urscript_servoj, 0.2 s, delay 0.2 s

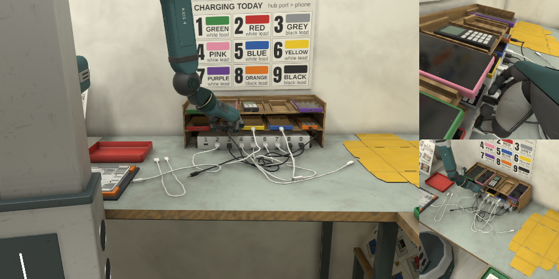R joints 66 56 119 -38 48, 305 -468 882, 51 -6 -86, -22 -97 -7, 12, tips 17 28 106, 18 66 108, 6 45 69. Torso joints 766. Base. Camera -742 -263 1178, 95 -14 -29, -15 -99 -3
servoj([1.1547, 0.9739, 2.0687, -0.6626, 0.8385])
rq_move(224)
set_thumb([0.017, 0.028, 0.106])
set_index([0.018, 0.066, 0.108])
set_middle([0.006, 0.045, 0.069])
set_torso([0.766])
set_base([0.000, 0.000, 0.0000])

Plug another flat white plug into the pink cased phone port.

servoj([1.1670, 0.9130, 2.1163, -0.6649, 0.8279])
rq_move(228)
set_thumb([0.018, 0.028, 0.106])
set_middle([0.006, 0.043, 0.074])
set_base([0.000, 0.000, -0.0002])
